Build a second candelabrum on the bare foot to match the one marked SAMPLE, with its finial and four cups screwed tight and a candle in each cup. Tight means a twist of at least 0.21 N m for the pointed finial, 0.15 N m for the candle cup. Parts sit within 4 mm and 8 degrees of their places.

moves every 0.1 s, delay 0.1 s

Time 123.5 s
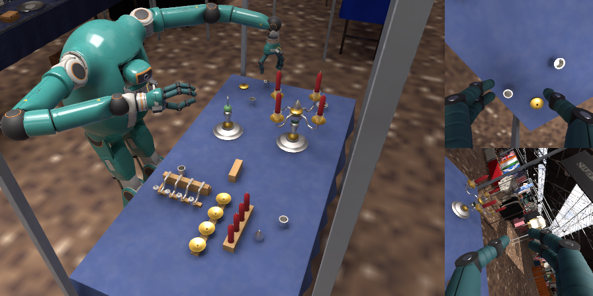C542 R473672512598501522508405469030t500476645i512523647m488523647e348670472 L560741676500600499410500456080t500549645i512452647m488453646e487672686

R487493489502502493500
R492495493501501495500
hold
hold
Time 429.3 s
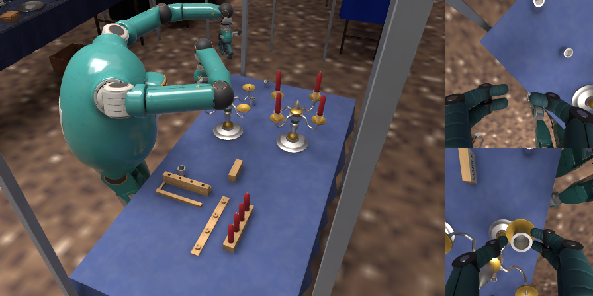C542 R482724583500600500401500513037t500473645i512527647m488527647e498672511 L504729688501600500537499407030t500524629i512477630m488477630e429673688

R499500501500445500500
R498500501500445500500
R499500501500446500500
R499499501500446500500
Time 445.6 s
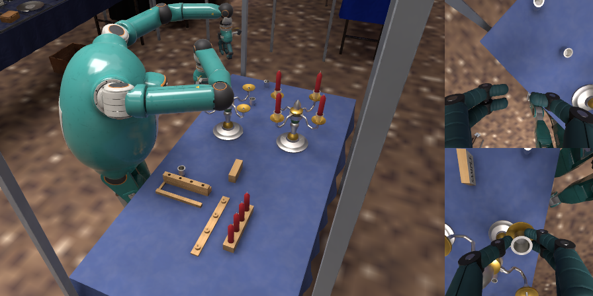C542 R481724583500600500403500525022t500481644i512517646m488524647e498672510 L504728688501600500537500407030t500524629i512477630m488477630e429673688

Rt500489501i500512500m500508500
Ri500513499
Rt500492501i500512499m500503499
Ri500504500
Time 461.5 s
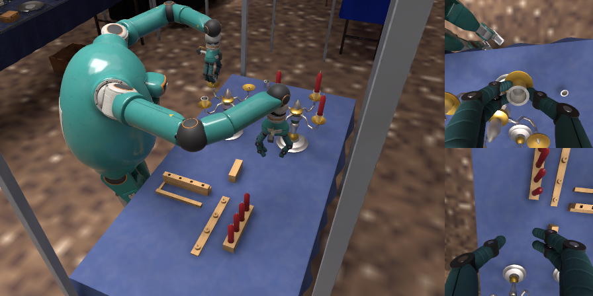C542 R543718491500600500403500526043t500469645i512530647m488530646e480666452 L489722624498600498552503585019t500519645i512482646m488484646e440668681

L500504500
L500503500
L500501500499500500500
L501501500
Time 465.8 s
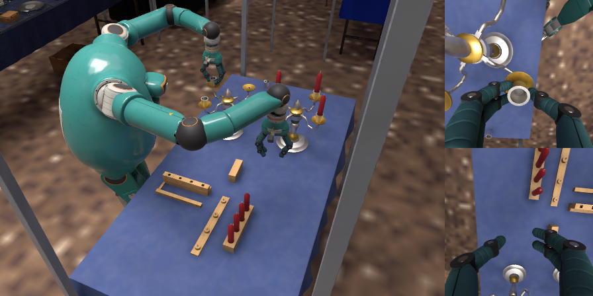C542 R543718491500600500403500526043t500469645i512530647m488530646e480665452 L489724624500600500408500540023t500522645i512481646m488483646e440671681

Lt500505500i500494500m500492500
Lt500505500
Lt500503500
Li500498501m500498501
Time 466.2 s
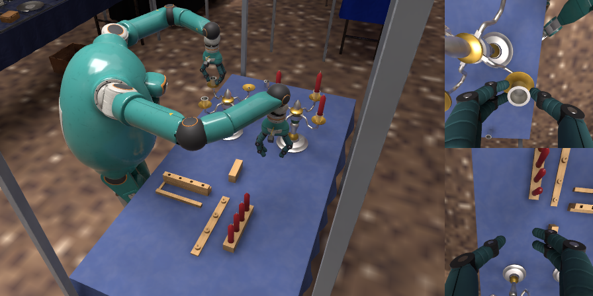C542 R543718491500600500403500526043t500469645i512530647m488530646e480665452 L489724624500600500408500540034t500527645i512476646m488476646e440671681

L500500500500496500500
L500500500500478500500
L500500500500458500500
L499500499500448500500e500496499
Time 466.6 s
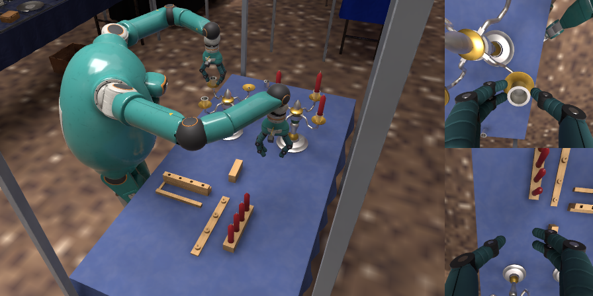C542 R543718491500600500403500526043t500469645i512530647m488530646e480665452 L489724624500600500404500526037t500528645i512474647m488474647e440671681

L499500499500446500500
L500499500500446500500
L500500500500446500500
L500500499500446500500
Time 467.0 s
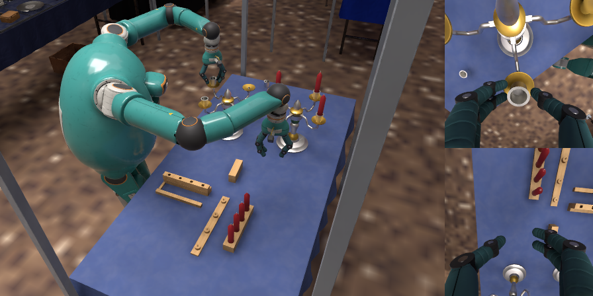C542 R543718491500600500403500526043t500469645i512530647m488530646e479664452 L488724624500600500413500451037t500528645i512474647m488474647e440670680

L500499498500446500500
L501499499500447500500
L501499500500446500500
L501500500500446500500
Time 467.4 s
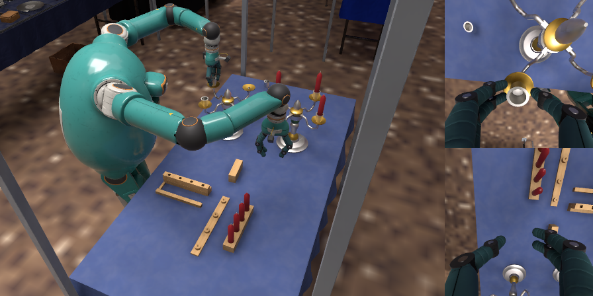C542 R543718491500600500403500526043t500469645i512530647m488530646e479664452 L489724623500600500475500403037t500528645i512474647m488474647e440670680

L501500499500446500500e501496500
L501500500500447500500
L500500500500447500500
L500500500500446500500
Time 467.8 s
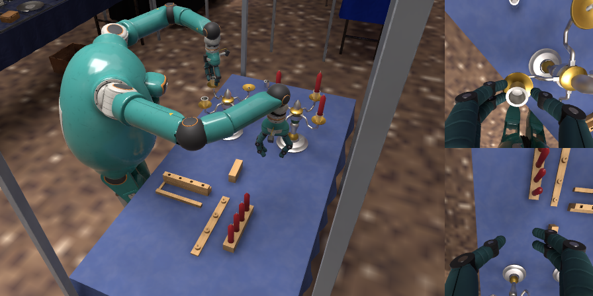C542 R543718491500600500403500526043t500469645i512530647m488530646e480665452 L489724623500600500553500415037t500528645i512474647m488474647e441669680

L501500500500446500500
L501500500500446500500
L500500500500446500500
L500500501500447500500
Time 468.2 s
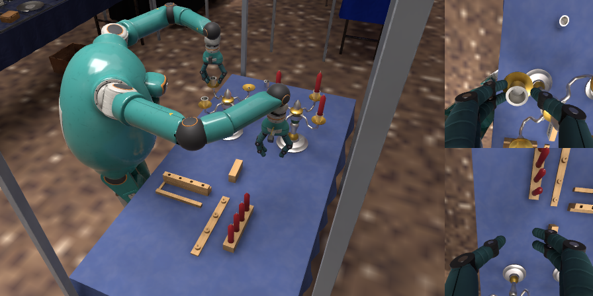C542 R543718491500600500403500526043t500469645i512530647m488530646e480665452 L490724623500600500598500480037t500528645i512474647m488474647e441669680

L500500501500447500500
L500500501500447500500
L500500501500447500500e499495500
L500500501500446500500
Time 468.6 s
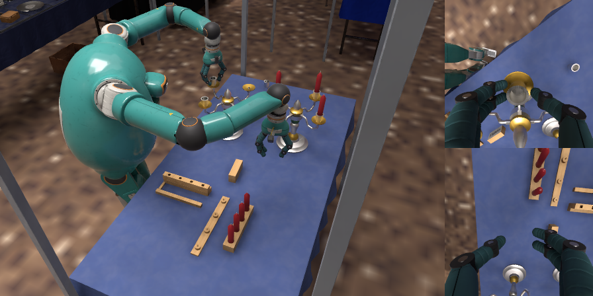C542 R543718491500600500403500526043t500469645i512530647m488530646e480665452 L490724624500600500588500548037t500528645i512474647m488474647e440669680

L500500501500446500500
L499501500500446501500
L499500500500450500500t500497501i500505500m500505500
L500499500500469500500t500496501i500506500
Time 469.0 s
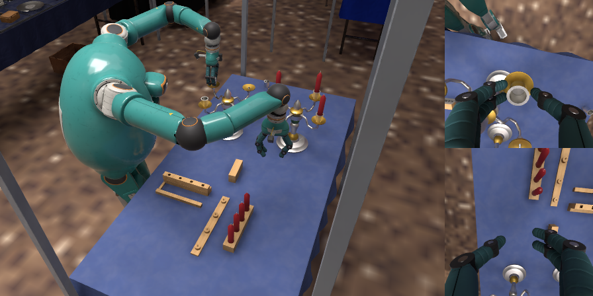C542 R543718491500600500403500526043t500469645i512530647m488530646e479665452 L489724624500600500516500599037t500528645i512474647m488474647e440668680

Lt500496501m500506500
Lt500494500i500506500m500506500
L500500500500501500500t500494500i500506500m500506500
Lt500494500i500506500m500506500
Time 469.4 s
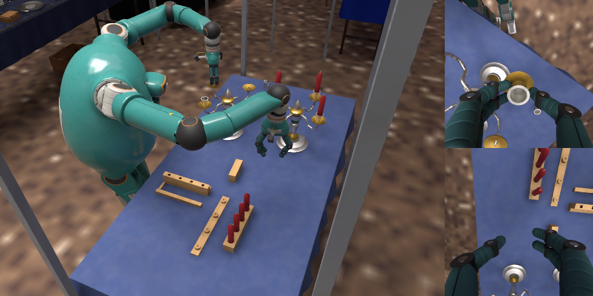C542 R543718491500600500403500526043t500469645i512530647m488530646e479664452 L489724624500600500489500599026t500523646i512479647m488480647e440668680

L500500500500501500500t500499499i500501499m500506499
L500501501500502500500t500487495i500510496m500509497
L500501501500505500500t500475488i500520492m500517492
L500500501500523500500t500473487i500521491m500519491
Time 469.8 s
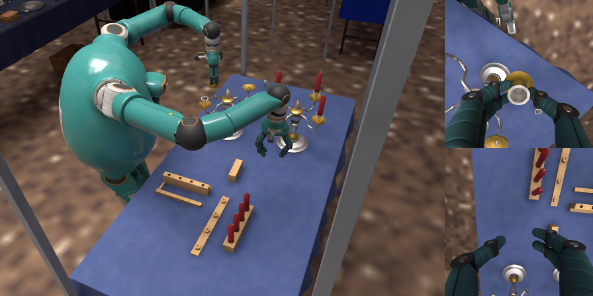C542 R543718491500600500403500526043t500469645i512530647m488530646e479664452 L489724624500600500491500600022t500521646i512481647m488484647e440668680

L501500500500543500500t500477489i500520492m500516493
L501500500500552500500t500476489i500521492m500517493
L501500500500554500500t500473487i500523490m500520491
L501499500500555500500t500471485i500526489m500522490
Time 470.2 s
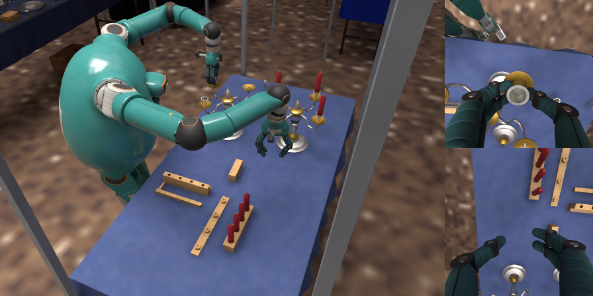C542 R543718491500600500403500526043t500469645i512530647m488530646e479664452 L490724624499600500543500590019t500519645i512481647m488484646e440669680

L500499500500555499500t500469484i500527488m500523489
L500499500500555499500e500497500
L500499500500554500500t500470484
L500499500500554500500
